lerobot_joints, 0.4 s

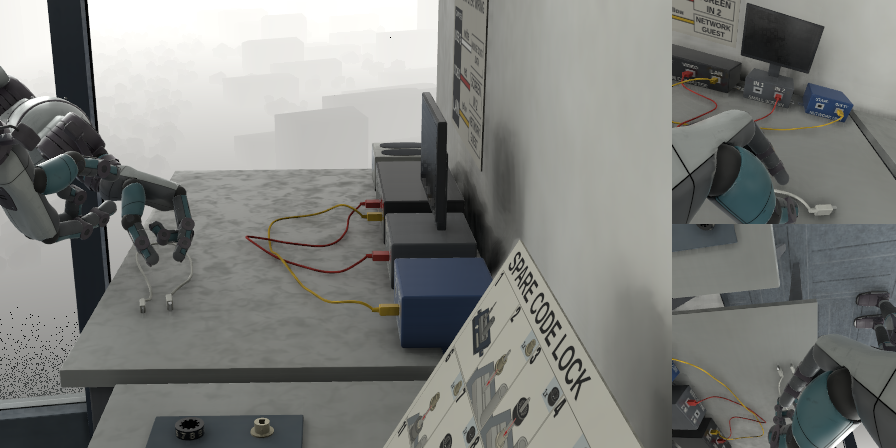R joints 0 41 16 114 84 -80 142, 546 -359 220, 61 78 -9, -19 4 -98, 12, tips 22 35 153, 23 81 155, 9 55 92. L joints 32 25 -62 108 -5 -53 108, 581 -135 58, 21 -69 -69, -96 -29 0, 8, tips 21 -38 153, 23 -78 155, 8 -54 93. Torso joints 566. Base. Camera 809 -1551 556, 2 95 -31, 100 -3 -1
{"right_j1.pos": -0.1, "right_j2.pos": 41.3, "right_j3.pos": 16.1, "right_j4.pos": 114.2, "right_j5.pos": 83.8, "right_j6.pos": -80.4, "right_j7.pos": 142.5, "right_grip.pos": 10, "right_thumb_x.pos": 21.9, "right_thumb_y.pos": 35.0, "right_thumb_z.pos": 152.9, "right_index_x.pos": 23.0, "right_index_y.pos": 80.9, "right_index_z.pos": 154.7, "right_middle_x.pos": 8.6, "right_middle_y.pos": 54.5, "right_middle_z.pos": 92.4, "left_j1.pos": 31.7, "left_j2.pos": 25.0, "left_j3.pos": -61.8, "left_j4.pos": 107.6, "left_j5.pos": -5.2, "left_j6.pos": -52.9, "left_j7.pos": 107.6, "left_grip.pos": 7, "left_thumb_x.pos": 21.3, "left_thumb_y.pos": -37.8, "left_thumb_z.pos": 153.2, "left_index_x.pos": 23.4, "left_index_y.pos": -78.1, "left_index_z.pos": 154.7, "left_middle_x.pos": 8.2, "left_middle_y.pos": -54.0, "left_middle_z.pos": 93.0, "t1.pos": 566.0, "forward.pos": 0.0, "left.pos": 0.0, "turn_left.pos": 0.0}

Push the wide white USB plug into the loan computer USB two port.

{"right_j1.pos": -0.2, "right_j2.pos": 41.3, "right_j3.pos": 16.0, "right_j4.pos": 114.1, "right_j5.pos": 83.9, "right_j6.pos": -80.4, "right_j7.pos": 142.4, "right_grip.pos": 10, "right_thumb_x.pos": 22.0, "right_thumb_y.pos": 34.9, "right_thumb_z.pos": 153.2, "right_index_x.pos": 22.8, "right_index_y.pos": 81.4, "right_index_z.pos": 154.7, "right_middle_x.pos": 8.6, "right_middle_y.pos": 54.7, "right_middle_z.pos": 92.3, "left_j1.pos": 31.8, "left_j2.pos": 21.7, "left_j3.pos": -62.4, "left_j4.pos": 104.7, "left_j5.pos": -6.6, "left_j6.pos": -53.5, "left_j7.pos": 107.7, "left_grip.pos": 6, "left_thumb_x.pos": 21.0, "left_thumb_y.pos": -37.6, "left_thumb_z.pos": 153.5, "left_index_x.pos": 23.1, "left_index_y.pos": -78.4, "left_index_z.pos": 154.7, "left_middle_x.pos": 8.1, "left_middle_y.pos": -54.3, "left_middle_z.pos": 92.4, "t1.pos": 566.3, "forward.pos": -0.1, "left.pos": 0.0, "turn_left.pos": 0.0}
